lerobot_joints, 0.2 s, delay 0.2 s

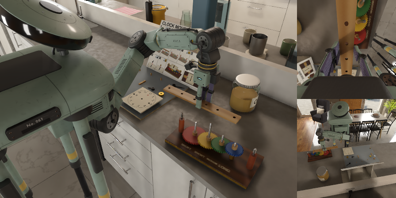R joints -21 118 64 103 -125 -106 -10, 531 -259 178, 0 1 -100, -99 -11 0, 39. Torso joints 614. Base. Camera -65 -660 719, 51 62 -60, 75 -66 -5
{"j1.pos": -21.0, "j2.pos": 118.4, "j3.pos": 63.7, "j4.pos": 103.3, "j5.pos": -125.1, "j6.pos": -106.2, "j7.pos": -10.1, "grip.pos": 33, "t1.pos": 614.0, "forward.pos": 0.0, "left.pos": 0.0, "turn_left.pos": 0.0}

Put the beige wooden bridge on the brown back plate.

{"j1.pos": -4.3, "j2.pos": 119.4, "j3.pos": 68.3, "j4.pos": 94.3, "j5.pos": -122.4, "j6.pos": -106.3, "j7.pos": -17.3, "grip.pos": 24, "t1.pos": 614.2, "forward.pos": -0.2, "left.pos": 0.0, "turn_left.pos": 0.0}
